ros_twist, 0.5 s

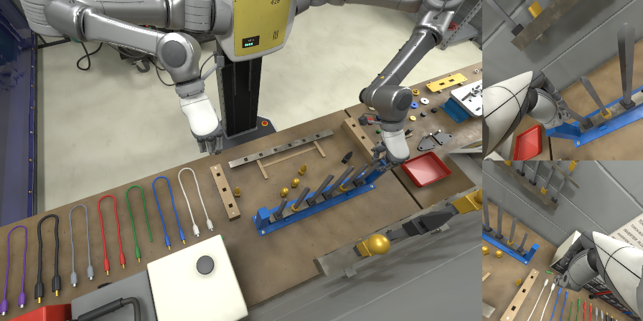R 539 -330 1192, 0 0 -100, 100 -1 0, 13, tips 15 30 135, 16 72 136, 7 47 80, -11 44 71. L 714 176 1005, 0 0 -100, -100 -4 0, 0, tips 17 -38 134, 17 -61 135, 7 -49 68, -11 -47 60. Base. Camera 879 -390 1727, -44 18 -88, 38 92 0

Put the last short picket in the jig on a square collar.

right_twist: {linear: {x: 0.027, y: 0.016, z: -0.193}, angular: {x: 0.14, y: 0.00, z: -0.04}}
right_gripper: {position: 0.025}
right_thumb: {thumb_x: 0.000, thumb_y: -0.009, thumb_z: 0.000}
right_index: {index_x: 0.000, index_y: 0.009, index_z: 0.000}
right_middle: {middle_x: 0.000, middle_y: 0.000, middle_z: 0.000}
right_ring: {ring_x: 0.000, ring_y: 0.000, ring_z: 0.000}
left_twist: {linear: {x: 0.000, y: 0.001, z: 0.047}, angular: {x: 0.00, y: 0.00, z: 0.00}}
left_gripper: {position: 0.006}
left_thumb: {thumb_x: -0.005, thumb_y: 0.024, thumb_z: 0.005}
left_index: {index_x: -0.004, index_y: -0.025, index_z: 0.006}
left_middle: {middle_x: 0.000, middle_y: 0.000, middle_z: 0.000}
left_ring: {ring_x: 0.000, ring_y: 0.000, ring_z: 0.000}
cmd_vel: {linear: {x: 0.000, y: 0.000}, angular: {z: 0.000}}
